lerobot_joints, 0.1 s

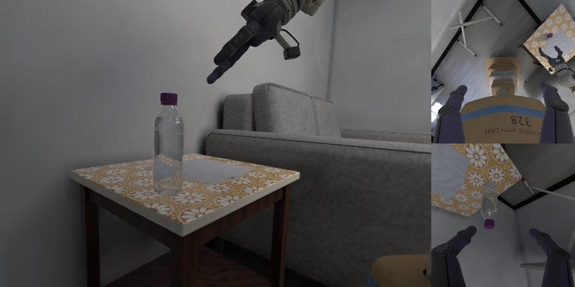R joints 57 70 -122 131 34 -51 -16, 349 -318 735, 69 10 -72, -4 99 11, 95, tips 0 -56 146, 0 56 146. L joints 162 -12 -113 80 -56 73 -78, 284 -10 1131, 0 0 -100, 0 -100 0, 126, tips 0 75 146, 0 -74 147. Torso joints 421. Camera 386 97 650, -9 -99 -11, -100 9 3
{"right_j1.pos": 57.0, "right_j2.pos": 70.3, "right_j3.pos": -122.1, "right_j4.pos": 131.1, "right_j5.pos": 33.5, "right_j6.pos": -50.5, "right_j7.pos": -15.7, "right_grip.pos": 76, "right_thumb_x.pos": 0.0, "right_thumb_y.pos": -56.2, "right_thumb_z.pos": 145.6, "right_index_x.pos": 0.0, "right_index_y.pos": 55.6, "right_index_z.pos": 146.4, "left_j1.pos": 162.1, "left_j2.pos": -12.4, "left_j3.pos": -112.9, "left_j4.pos": 79.9, "left_j5.pos": -56.2, "left_j6.pos": 73.1, "left_j7.pos": -78.2, "left_grip.pos": 100, "left_thumb_x.pos": 0.0, "left_thumb_y.pos": 74.6, "left_thumb_z.pos": 146.0, "left_index_x.pos": 0.0, "left_index_y.pos": -74.0, "left_index_z.pos": 146.5, "t1.pos": 421.4}

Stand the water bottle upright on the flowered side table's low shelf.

{"right_j1.pos": 38.9, "right_j2.pos": 60.1, "right_j3.pos": -120.0, "right_j4.pos": 120.2, "right_j5.pos": 66.7, "right_j6.pos": -45.2, "right_j7.pos": -38.1, "right_grip.pos": 76, "right_thumb_x.pos": 0.0, "right_thumb_y.pos": -56.4, "right_thumb_z.pos": 145.6, "right_index_x.pos": 0.0, "right_index_y.pos": 55.9, "right_index_z.pos": 146.2, "left_j1.pos": 161.9, "left_j2.pos": -12.4, "left_j3.pos": -112.7, "left_j4.pos": 80.1, "left_j5.pos": -56.3, "left_j6.pos": 72.8, "left_j7.pos": -78.1, "left_grip.pos": 100, "left_thumb_x.pos": 0.0, "left_thumb_y.pos": 74.6, "left_thumb_z.pos": 146.0, "left_index_x.pos": 0.0, "left_index_y.pos": -74.0, "left_index_z.pos": 146.5, "t1.pos": 422.8}
